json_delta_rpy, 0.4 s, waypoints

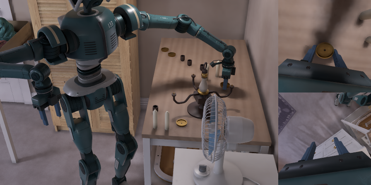R 316 -376 1082, 9 2 -100, -29 96 -1, 60. L 376 646 856, 0 0 -100, -57 82 0, 54. Base. Camera 1464 -779 1940, -68 50 -54, 61 79 -3

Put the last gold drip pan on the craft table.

{"right": {"position": {"x": 0.6, "y": -0.1, "z": 0.3}, "rotation": {"roll": 0.1, "pitch": 0.5, "yaw": 0.0}}, "left": {"position": {"x": 0.0, "y": -0.2, "z": -7.9}, "rotation": {"roll": 0.1, "pitch": 0.0, "yaw": 0.6}, "grip": 0.47}}
